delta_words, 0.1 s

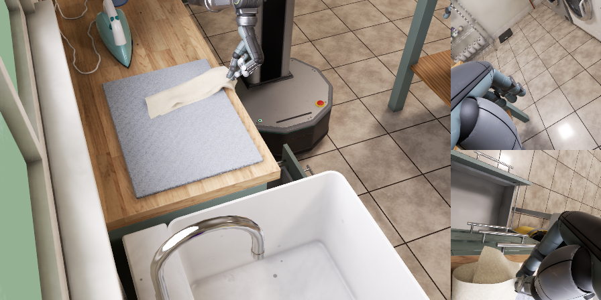R -5 969 1216, -63 72 -30, 77 53 -35, 0, tips 16 49 149, 20 61 150, 8 54 74, -12 51 67, -26 50 60. L 705 873 1314, 0 100 0, -34 0 94, 114, tips 18 13 147, 25 -124 148, 5 -124 149, -15 -125 145, -33 -123 122. Camera 1879, -2 73 68, 100 3 0

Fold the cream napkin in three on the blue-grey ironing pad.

R right 3 down 1 away 1 tipaway 0t502517494i503485494m500500500r500500500l501499500 L right 0
